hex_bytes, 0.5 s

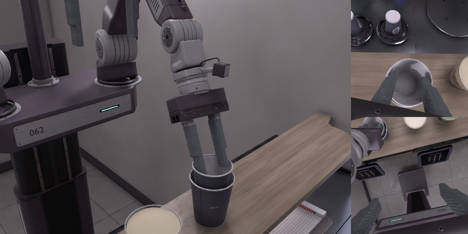R -131 113 625, 0 100 0, -73 0 -68, 110. L 72 350 539, 23 88 -41, -86 -1 -50, 43. Camera 487, 0 42 91, 100 0 0

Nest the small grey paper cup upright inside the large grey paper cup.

800800800800800800000738805977800800800969
